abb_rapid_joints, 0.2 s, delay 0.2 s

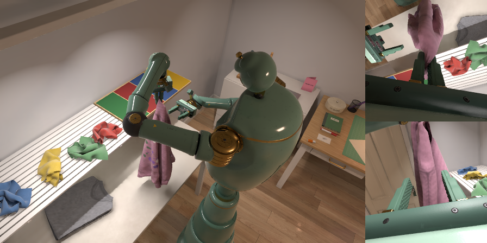R joints 21 27 -43 102 145 -49 -77, 370 29 1395, 5 98 20, 100 -5 0, 55. L joints 97 29 -74 101 152 -137 -89, 407 116 1520, 0 0 -100, 57 82 0, 7. Torso joints 714. Base. Camera -167 825 2302, 37 -61 -70, -81 -58 8
T_ROB_R: MoveAbsJ [21.0,26.9,-43.3,102.2,145.1,-49.2,-77.2], vmax, fine, tool0;
T_ROB_R: g_MoveTo 54.9;
T_ROB_L: MoveAbsJ [96.8,29.4,-74.2,100.9,151.8,-137.1,-88.9], vmax, fine, tool0;
T_ROB_L: g_MoveTo 7.4;
Set_torso [714.2];
Set_base [0.0,0.0,0.0];

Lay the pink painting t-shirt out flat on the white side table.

T_ROB_R: MoveAbsJ [23.2,21.6,-45.7,100.8,138.9,-45.6,-75.0], vmax, fine, tool0;
T_ROB_L: MoveAbsJ [96.9,29.4,-74.2,100.9,152.0,-137.2,-88.9], vmax, fine, tool0;
T_ROB_L: g_MoveTo 7.0;
